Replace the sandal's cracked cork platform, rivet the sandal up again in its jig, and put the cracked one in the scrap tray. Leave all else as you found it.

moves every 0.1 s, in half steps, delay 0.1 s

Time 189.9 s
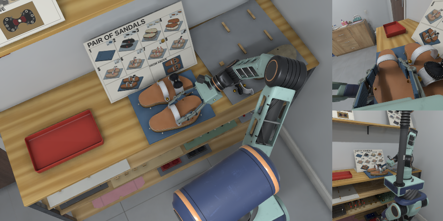C567 R499840394421549463458500591071e575732375

hold
hold
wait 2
R499500502500500500514
R499500502500500500513
hold
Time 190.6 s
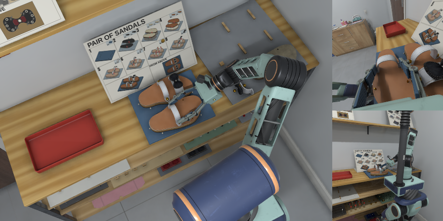C567 R498840394421550463458500591084e575732375

hold
hold
hold
R511492505
R522482510501500498503
R530476516503500495500
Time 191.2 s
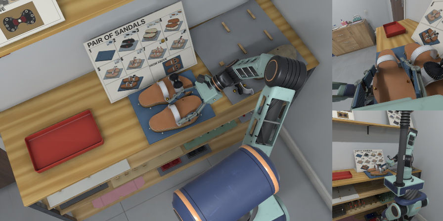C567 R499839394421550464458500591084e575731374

R535474519505500489500
R538472519508500481500
R538472519511500473500
R538472519512500472500
R540474520512500472500
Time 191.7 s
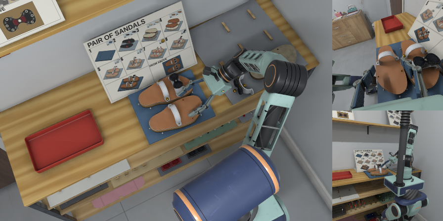C567 R509832399429563467458500591087e571722365

R544478520513500470500
R543484519513498470500
R543492519513500470500
R543500522512500472500
R541500521512500472500
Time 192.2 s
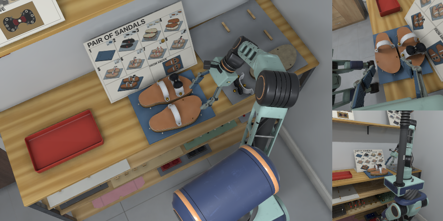C567 R521826404449583477458500591087e562712353

R543498522513500470500
R544496520514500469500
R544498520513502470500
R543500522513502470500
R543500522513500470500
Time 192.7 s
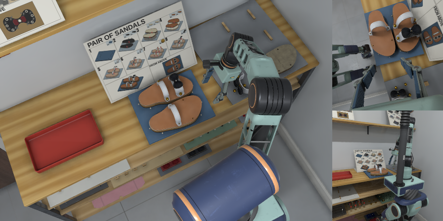C567 R533826410474596488459501591087e557709346

R544498520513500470500
R543498519513500470500
R538504519513502470500
R534512521513502470500
R535516519513500470500
